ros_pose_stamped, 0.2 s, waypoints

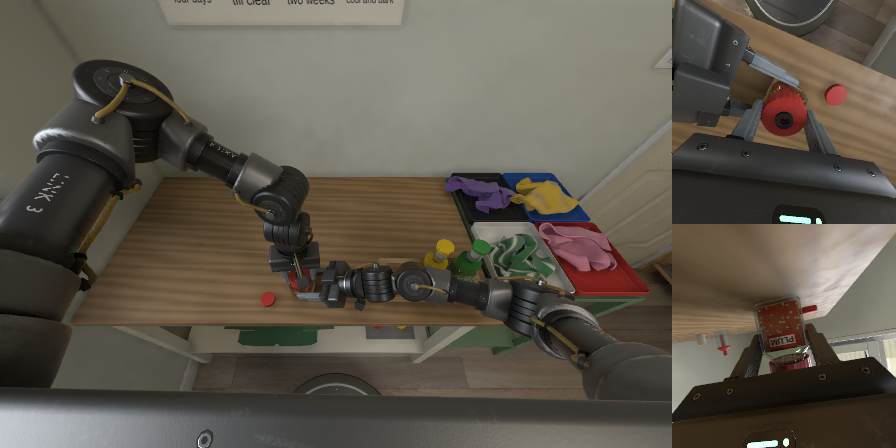R 411 89 48, 17 88 -44, -98 19 0, 58. L 413 100 93, -1 0 -100, -12 99 0, 56. Base. Camera 126 1 678, 62 1 -79, 2 -100 0
right_pose: {position: {x: 0.4108, y: 0.0890, z: 0.0479}, orientation: {x: -0.540, y: 0.654, z: 0.336, w: 0.410}}
right_gripper: {position: 0.0577}
left_pose: {position: {x: 0.4129, y: 0.1000, z: 0.0927}, orientation: {x: 0.062, y: -0.998, z: 0.000, w: 0.003}}
left_gripper: {position: 0.0558}
base: {forward: 0.0000, left: 0.0000, turn_left: 0.000}

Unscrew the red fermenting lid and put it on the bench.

right_pose: {position: {x: 0.4106, y: 0.0888, z: 0.0481}, orientation: {x: -0.540, y: 0.654, z: 0.336, w: 0.410}}
right_gripper: {position: 0.0450}
left_pose: {position: {x: 0.4131, y: 0.1000, z: 0.0935}, orientation: {x: 0.127, y: -0.992, z: 0.000, w: 0.003}}
left_gripper: {position: 0.0470}
base: {forward: 0.0001, left: 0.0000, turn_left: 0.000}
